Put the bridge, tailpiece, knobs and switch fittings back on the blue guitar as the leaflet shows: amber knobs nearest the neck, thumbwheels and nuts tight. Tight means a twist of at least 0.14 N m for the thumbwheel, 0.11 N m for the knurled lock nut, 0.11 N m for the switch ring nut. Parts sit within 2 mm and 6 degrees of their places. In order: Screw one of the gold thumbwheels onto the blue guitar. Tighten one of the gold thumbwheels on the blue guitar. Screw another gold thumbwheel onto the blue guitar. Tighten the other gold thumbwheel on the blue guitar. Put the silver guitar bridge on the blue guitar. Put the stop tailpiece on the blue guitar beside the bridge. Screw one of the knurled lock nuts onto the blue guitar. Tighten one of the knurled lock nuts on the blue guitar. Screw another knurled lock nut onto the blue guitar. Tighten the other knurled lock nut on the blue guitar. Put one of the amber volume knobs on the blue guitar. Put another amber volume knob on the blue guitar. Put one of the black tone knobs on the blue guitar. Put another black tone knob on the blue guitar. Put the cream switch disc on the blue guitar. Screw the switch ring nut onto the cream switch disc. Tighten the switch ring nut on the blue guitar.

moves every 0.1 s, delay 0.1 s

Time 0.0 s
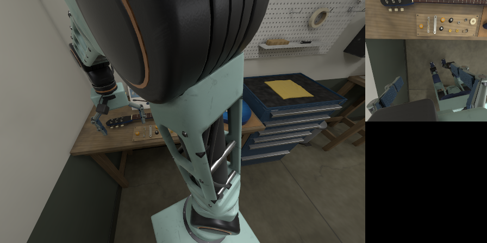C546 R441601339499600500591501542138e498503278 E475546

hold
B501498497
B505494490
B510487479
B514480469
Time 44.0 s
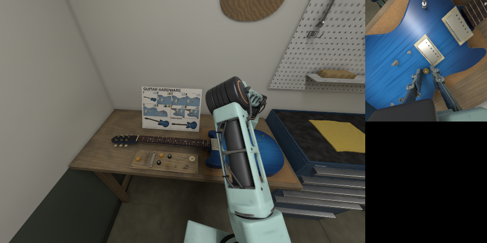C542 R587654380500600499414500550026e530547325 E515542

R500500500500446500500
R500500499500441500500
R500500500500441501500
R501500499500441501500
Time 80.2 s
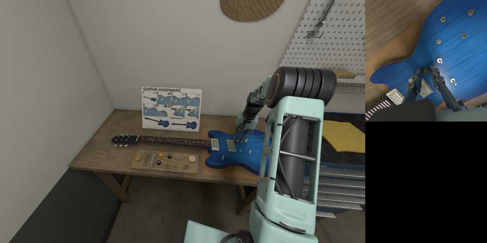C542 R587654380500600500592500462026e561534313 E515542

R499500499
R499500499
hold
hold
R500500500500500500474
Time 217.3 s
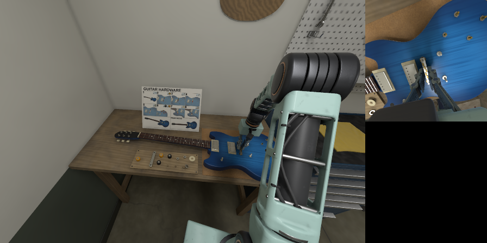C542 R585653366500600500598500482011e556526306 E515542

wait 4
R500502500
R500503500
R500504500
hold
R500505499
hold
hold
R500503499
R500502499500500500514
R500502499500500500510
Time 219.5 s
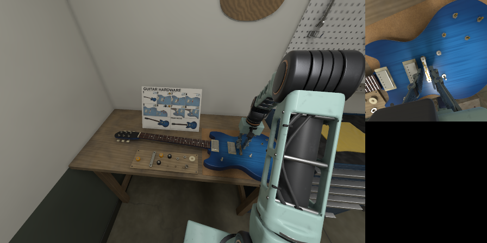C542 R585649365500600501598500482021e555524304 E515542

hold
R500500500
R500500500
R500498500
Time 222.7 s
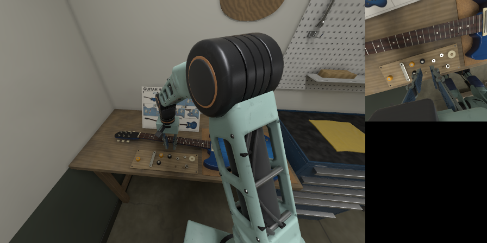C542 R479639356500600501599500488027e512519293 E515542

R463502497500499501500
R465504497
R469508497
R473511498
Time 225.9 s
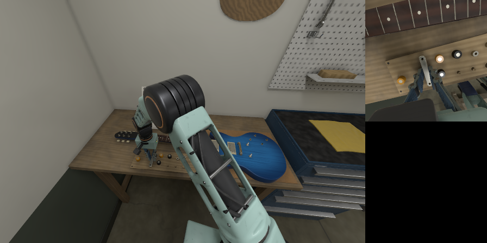C542 R456664355499600501599501490017e495535302 E515542

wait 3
R500497500
R499493500
R500489500
R500486500
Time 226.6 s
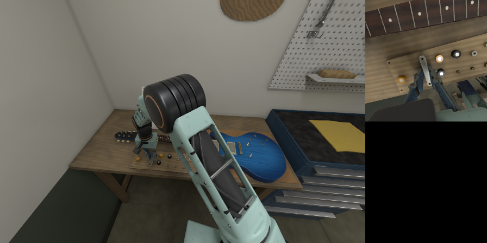C542 R456662355499600501599501490017e496534301 E515542

R501481500
R500476500
R500473499
R500473500
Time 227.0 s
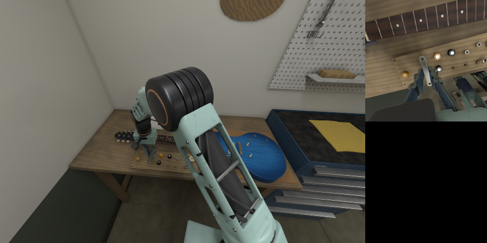C542 R456652354499600501599501490017e499529298 E515542

R503473501
R509474502
R518478502
R524484501
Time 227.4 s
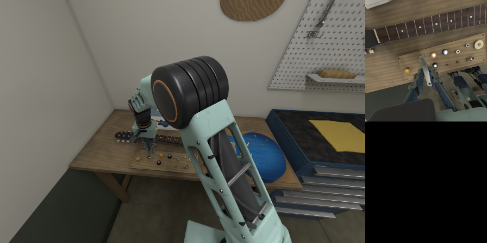C542 R460641355499600501599501490017e503524294 E515542

R530489502
R532493502499501499500
R535496503
R536497503500501500500
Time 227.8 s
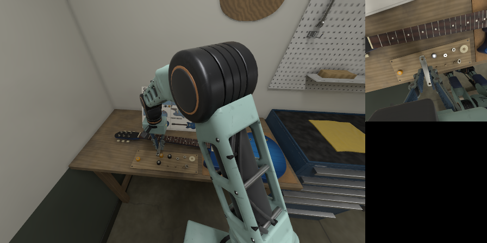C542 R473637356499600500599501489017e511519292 E515542

R538499502
R539500502
R541500503500501499500
R542499503
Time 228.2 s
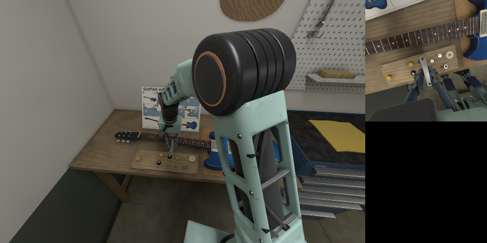C542 R491637357499600501599501488017e518516291 E515542

R543499502
R544500501499501500500
R545499501
R546498503500501499500
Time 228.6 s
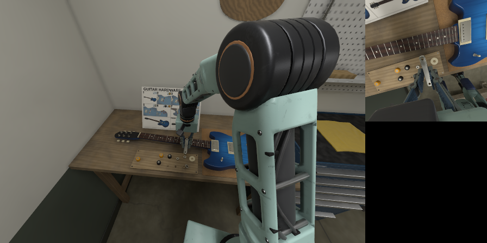C542 R510637357499600500599501487017e526513290 E515542

R545499504
R545500505500501499500
R546500504
R546500503
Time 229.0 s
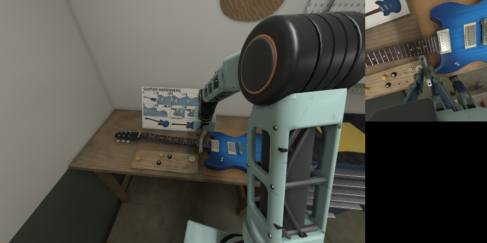C542 R530637359499600500599501486017e533513290 E515542

R545501503500501500500
R544501503
R544500503
R543500503500501499500
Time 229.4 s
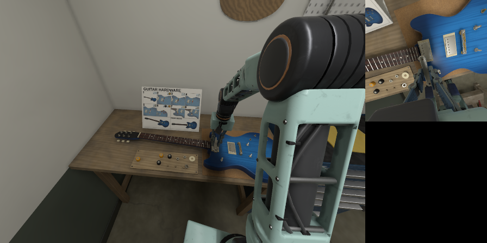C542 R549637360499600500599501485017e540513291 E515542

R543499503
R541499503e511504505
R538499502501501500500e510504505
R537499502
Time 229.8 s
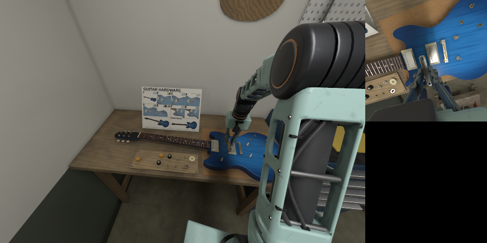C542 R567637361499600501599501484017e545515294 E515542

R536500503
R536501503
R534501503500501499500
R532502502
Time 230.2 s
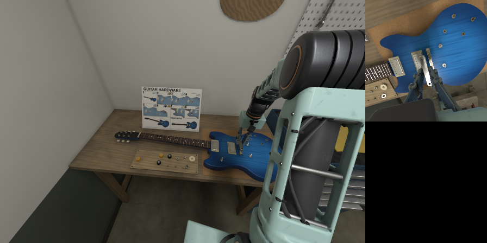C542 R583637362499600501599501483017e551518297 E515542

R528502501
R526504501
R523508502
R520513502
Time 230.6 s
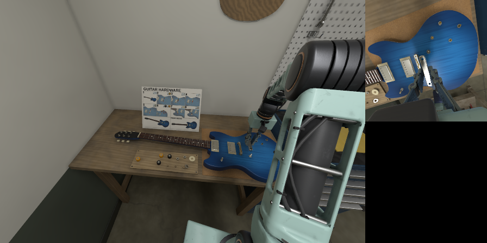C542 R594639363500600501598501483017e557521300 E515542

R512519501
R503521500
R499514500
hold
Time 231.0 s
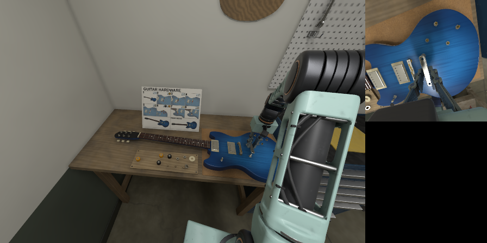C542 R597647363500600501598500483017e559524303 E515542

R500499500500501500500
hold
R500500500
hold
hold
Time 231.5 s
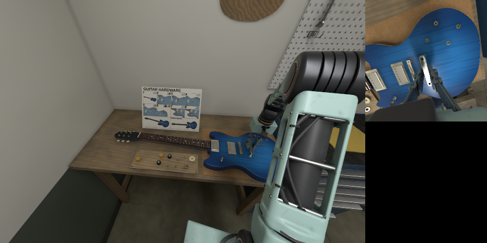C542 R597647363500600501598500482017e559525303 E515542

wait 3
R501501499
hold
R501502500
R501502501
hold
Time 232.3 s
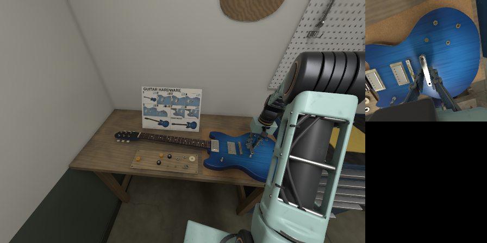C542 R598648363500600501598500482017e560525304 E515542

R501500500
hold
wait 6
R499500500
hold
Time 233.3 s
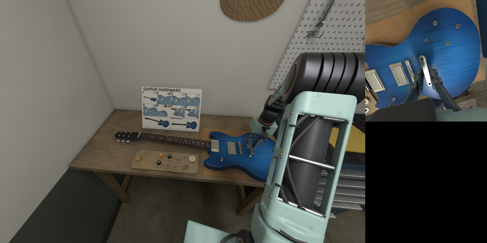C542 R598648363500600501598500482017e560525304 E515542

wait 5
R500500500
hold
hold
hold
hold
R501500500
R501501500
R501502500
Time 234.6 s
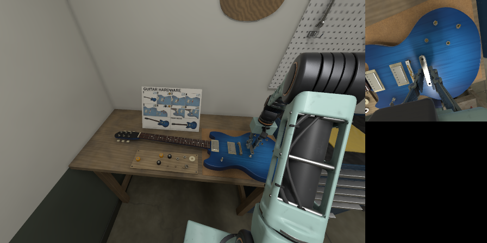C542 R598648363500600501598500482017e560525304 E515542

R500502500
hold
R501503499
hold
R501503500
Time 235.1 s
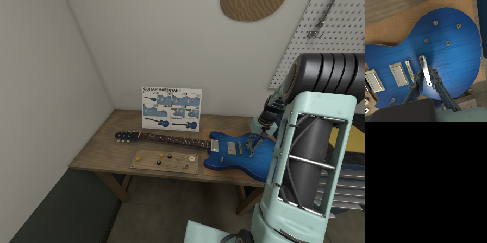C542 R598649363500600501598500482017e561525304 E515542

R501501500500500500500
R501501499
R501502499
R500502499
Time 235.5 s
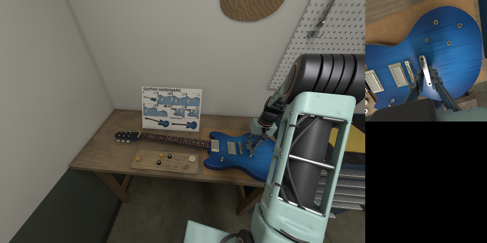C542 R598650363499600501598501482017e561526304 E515542

R500502499
R500502499
hold
R500502500
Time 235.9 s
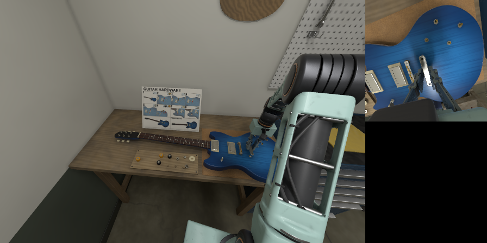C542 R598651363500600501598501482017e561526305 E515542

R500502500
R500502500
hold
R500501500
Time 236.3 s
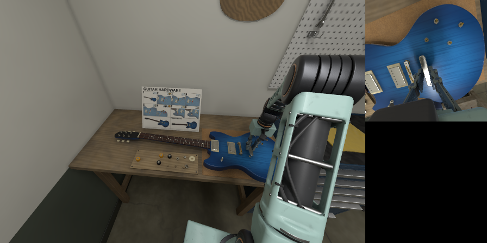C542 R598651363500600501598500482017e561526305 E515542

hold
R500501500
hold
R500501500
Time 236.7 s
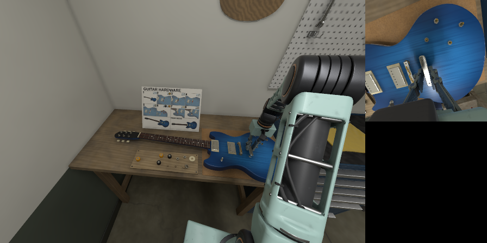C542 R598652363500600501598501482017e561527305 E515542

R500501500
R500502500
R501502500
R501502500
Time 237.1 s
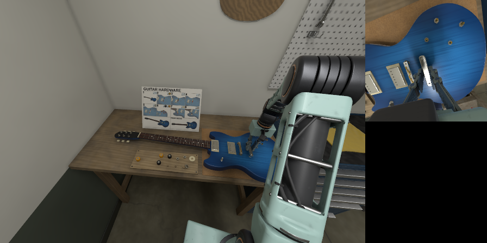C542 R598653363499600501598501482017e561527306 E515542

R500502500
R500502499
R500502499
R501502500
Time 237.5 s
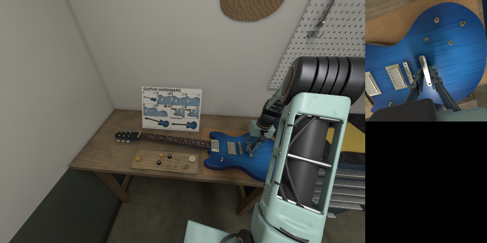C542 R598653363500600501598501482017e561527306 E515542

hold
R500502500
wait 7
R500503500
hold
R500504499
hold
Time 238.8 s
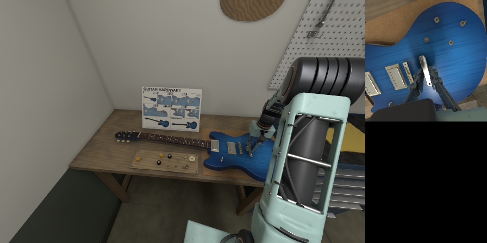C542 R598654363499600501598501482017e562527306 E515542

hold
R500502499
R500501499500500500514
R500501498500500500508
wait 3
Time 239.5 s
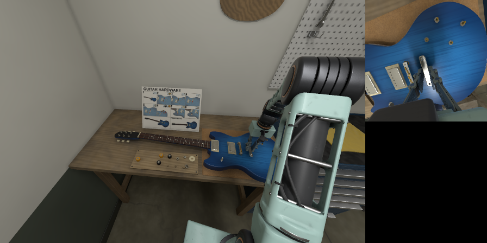C542 R598654363499600501598501482017e561527306 E515542

hold
hold
R500500501
R500499501
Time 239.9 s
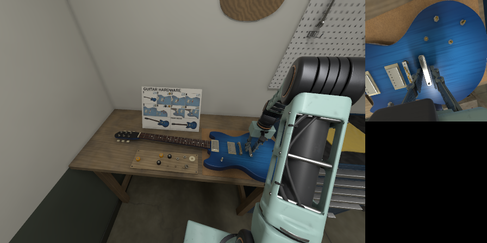C542 R598654362499600501598501482025e561527306 E515542

R500496501
R499492501
R499486501
R500482501
